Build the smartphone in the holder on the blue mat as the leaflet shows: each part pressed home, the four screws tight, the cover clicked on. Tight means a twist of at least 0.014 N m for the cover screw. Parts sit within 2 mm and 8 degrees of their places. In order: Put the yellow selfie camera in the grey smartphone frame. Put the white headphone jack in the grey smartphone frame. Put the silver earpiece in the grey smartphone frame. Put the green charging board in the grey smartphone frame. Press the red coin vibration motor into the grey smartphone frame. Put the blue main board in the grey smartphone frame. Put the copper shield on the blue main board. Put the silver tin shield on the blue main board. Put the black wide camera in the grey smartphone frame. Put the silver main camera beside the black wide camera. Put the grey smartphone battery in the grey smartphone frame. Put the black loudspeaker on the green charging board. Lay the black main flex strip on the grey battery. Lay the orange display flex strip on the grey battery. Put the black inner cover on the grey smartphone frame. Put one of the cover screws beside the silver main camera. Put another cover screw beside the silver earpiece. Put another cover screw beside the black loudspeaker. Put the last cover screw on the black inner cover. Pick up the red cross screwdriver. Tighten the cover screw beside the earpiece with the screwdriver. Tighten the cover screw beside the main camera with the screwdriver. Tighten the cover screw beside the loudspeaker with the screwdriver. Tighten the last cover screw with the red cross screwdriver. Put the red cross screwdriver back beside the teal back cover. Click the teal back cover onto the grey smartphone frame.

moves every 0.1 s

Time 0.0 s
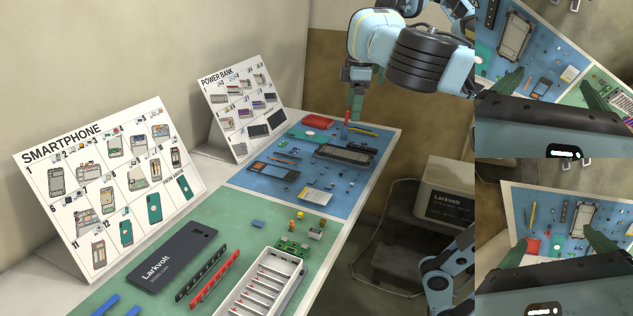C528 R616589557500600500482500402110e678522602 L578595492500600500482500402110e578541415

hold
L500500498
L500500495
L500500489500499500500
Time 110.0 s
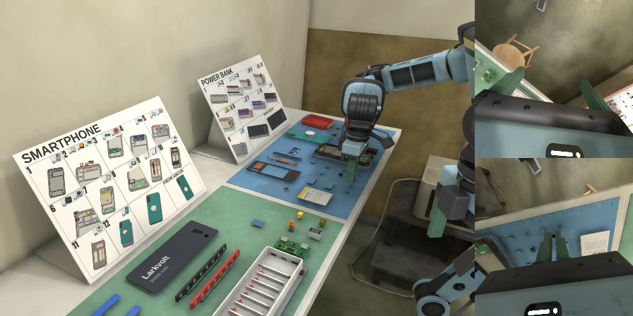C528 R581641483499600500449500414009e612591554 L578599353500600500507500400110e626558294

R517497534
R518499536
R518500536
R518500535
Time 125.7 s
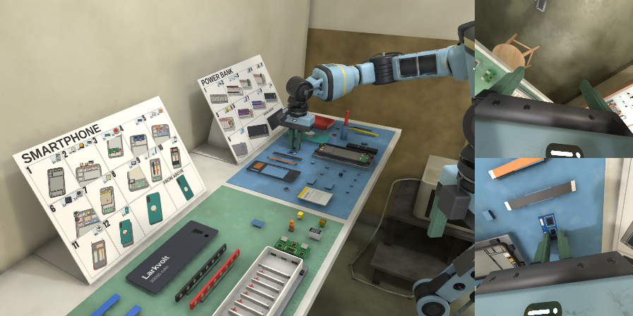C528 R551651550500600500416500554015e625585567 L578599353500600500507500400110e626558294

hold
R500501500500500500497
hold
R500500500500500500497
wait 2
R500498500
R499495500
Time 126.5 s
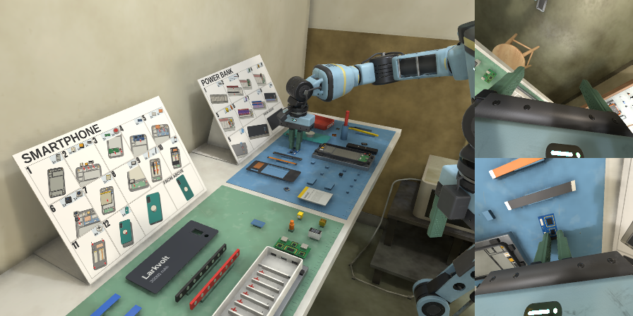C528 R551650550500600500416500554014e625585567 L578599353500600500507500400110e626558294

R499490501500500500497
R500485501
R505482499
R511481498500499500500
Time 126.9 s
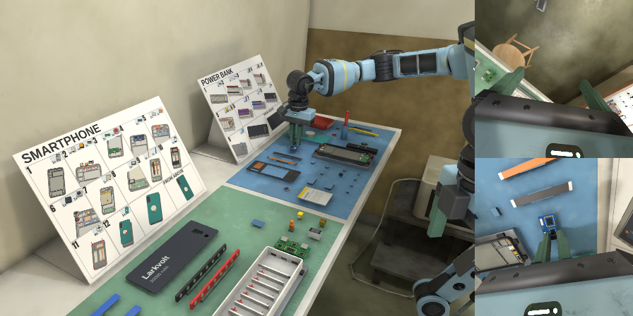C528 R551644550500600500416500554014e626582569 L578599353500600500507500400110e626558294

R519487498
R525494497500499500500
R528499496
R528499495500499500500
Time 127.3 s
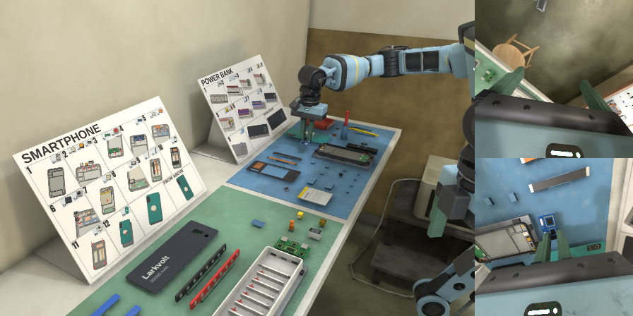C528 R561641548500600501415499553014e634580574 L578599353500600500507500400110e626558294

R528500495
R529500496500499499500
R529501496500498499500
R526502495
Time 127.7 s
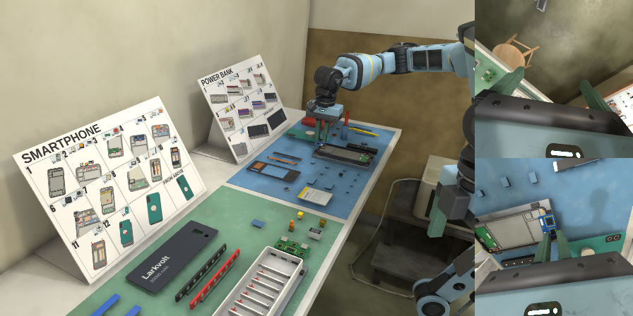C528 R574641546500600501414499551014e644578578 L578599353500600500507500400110e626558294

R519507496
R512510498
R506509499
R502506499
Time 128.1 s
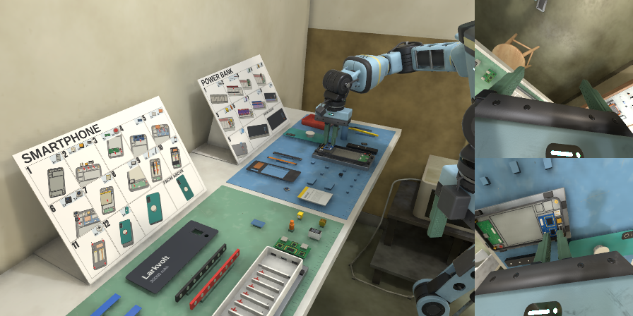C528 R580644545500600501414499551014e648578579 L578599353500600500507500400110e626558294

hold
R500501500
hold
hold
R500501500
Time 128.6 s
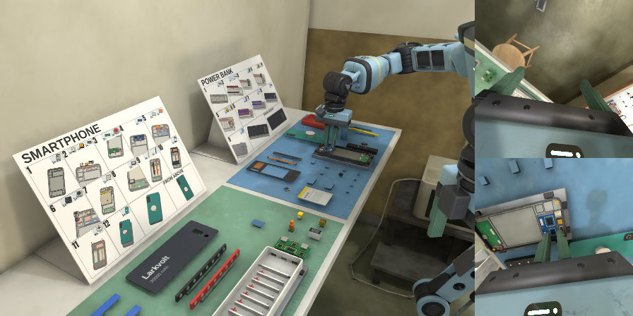C528 R580645545500600501414500551014e648578579 L578599353500600500507500400110e626558294

hold
R501501499
R501501499
hold
hold
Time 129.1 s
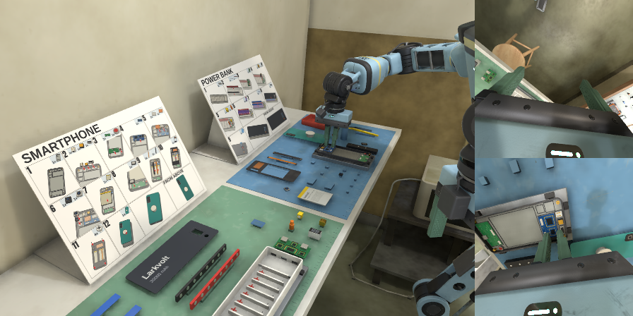C528 R580645545500600501414500551014e648578579 L578599353500600500507500400110e626558294

hold
hold
R500501500
hold
hold
hold
R500500500
R500499500
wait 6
R501501501
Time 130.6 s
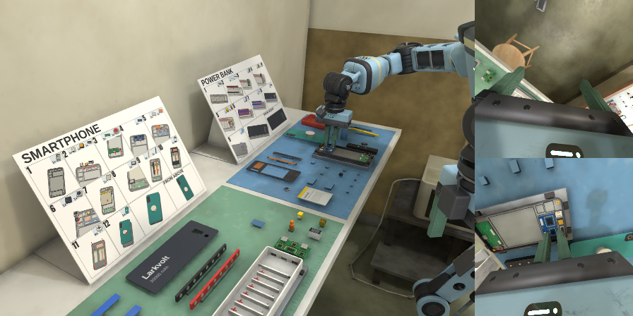C528 R580645545500600501414500551014e648578579 L578599353500600500507500400110e626558294

hold
R500500500
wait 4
R500500499
hold
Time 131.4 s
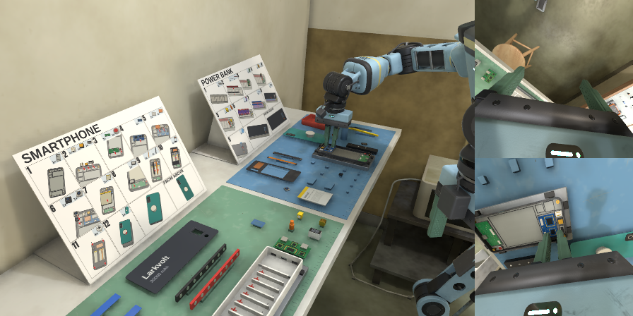C528 R580645545500600501414500551014e648578579 L578599353500600500507500400110e626558294

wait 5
R500501501
hold
hold
hold
hold
R500500501
R501501502
hold
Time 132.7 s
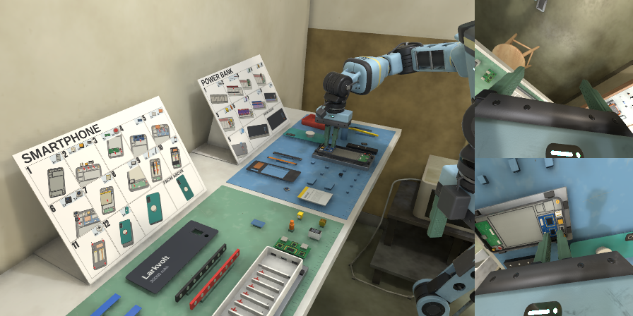C528 R580645545500600501414500551014e648578579 L578599353500600500507500400110e626558294

hold
R500501500
R500500500
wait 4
R500500499
hold
hold
R500499500
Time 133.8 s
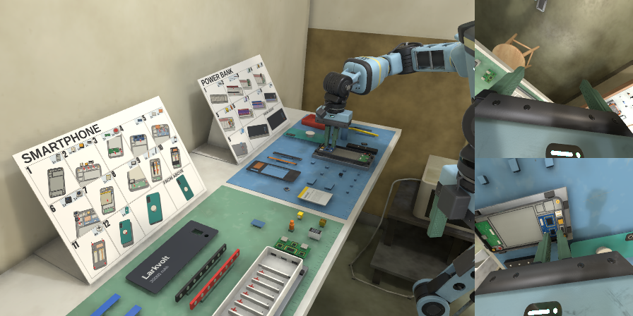C528 R580645545500600501414500551014e648578579 L578599353500600500507500400110e626558294

hold
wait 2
R500501500
hold
hold
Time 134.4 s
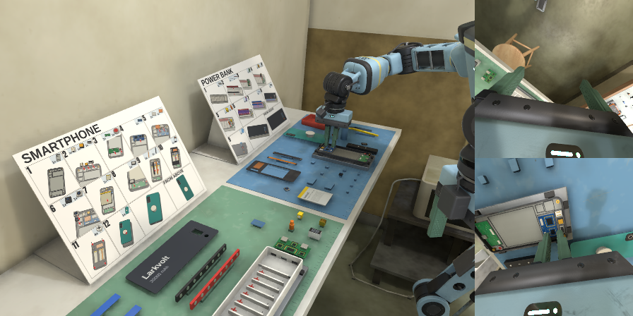C528 R580645545500600501414500551014e648578579 L578599353500600500507500400110e626558294

hold
R500500500500500500504
hold
hold
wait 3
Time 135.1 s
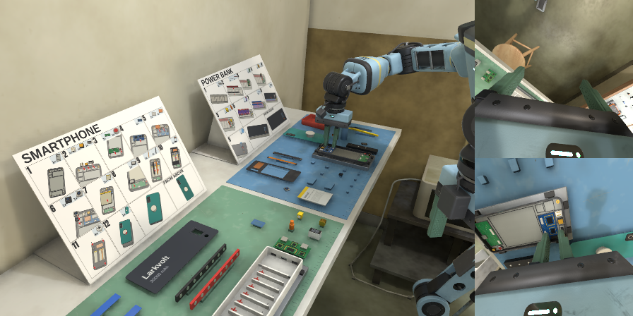C528 R580645545500600501414500551018e648578579 L578599353500600500507500400110e626558294

R500500499500500500496
R500499498
R499499496500500500496
R498500495500500500496
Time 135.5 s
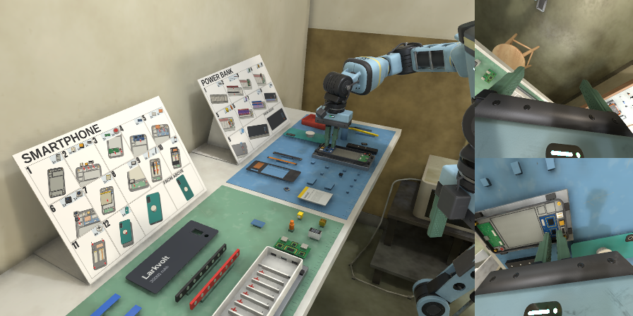C528 R580645544500600501414500551009e648578579 L578599353500600500507500400110e626558294

R498500494500500500497
R498500494500500500497
R498500495
R498501497500500500497
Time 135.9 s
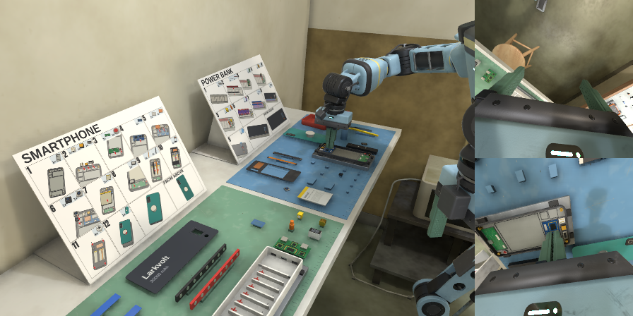C528 R579645542500600501414500551000e646579578 L578599353500600500507500400110e626558294

hold
R500502500
R501502500
R501503500
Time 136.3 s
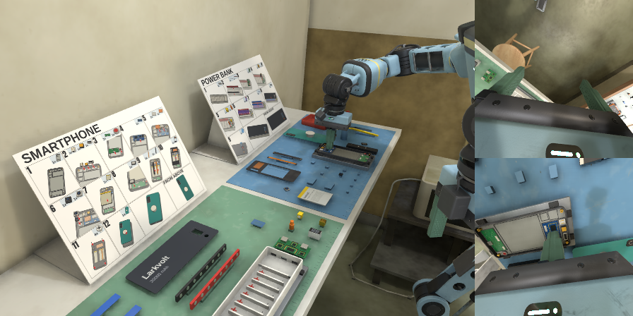C528 R579646541500600501414500551000e646580578 L578599353500600500507500400110e626558294

R500503500
hold
R500502500
hold
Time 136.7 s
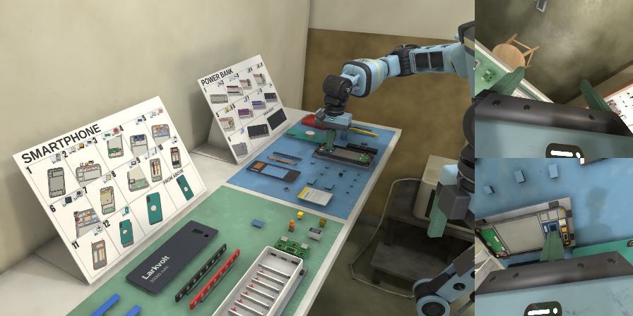C528 R579646542500600501414500551000e646580578 L578599353500600500507500400110e626558294

hold
R500502500
hold
R500504500
R500505500
R500506500
R500507500
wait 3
R500506500
R500504501
R500503500
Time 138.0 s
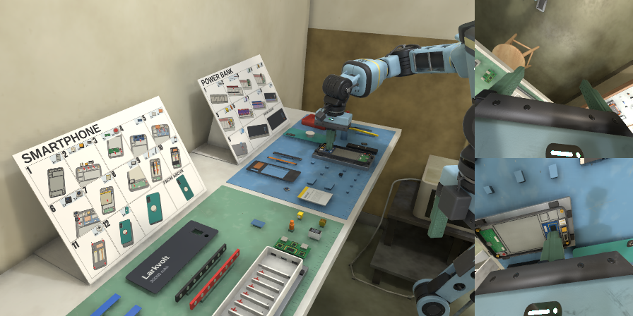C528 R579647541500600501414500551000e646580578 L578599353500600500507500400110e626558294

R500501500
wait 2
R500500500
R500499500
R500497500
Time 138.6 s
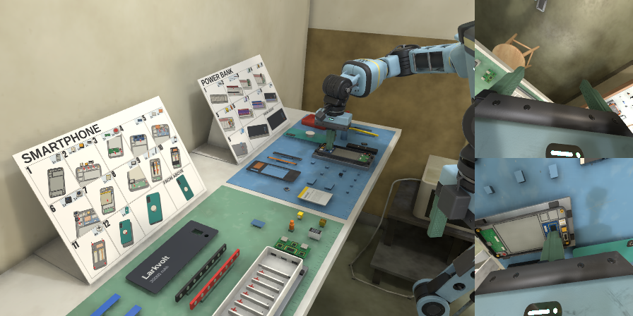C528 R579646541500600501414500551000e646580578 L578599353500600500507500400110e626558294

R499495500
R500493500
R500491500500499500500
R500490502500494500500e501492502
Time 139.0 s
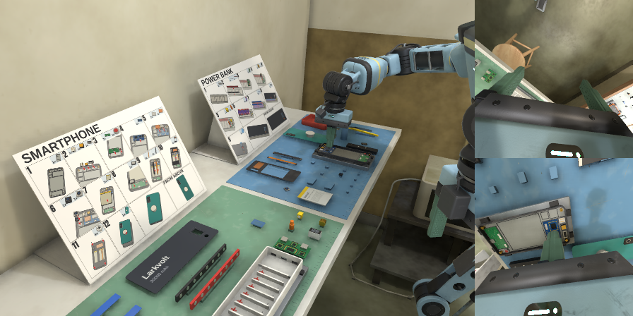C528 R579643541500600501414500550000e646579578 L578599353500600500507500400110e626558294

R501490504500488500500
R503492507500485500500
R503495510500484500500
R503497511499484500500
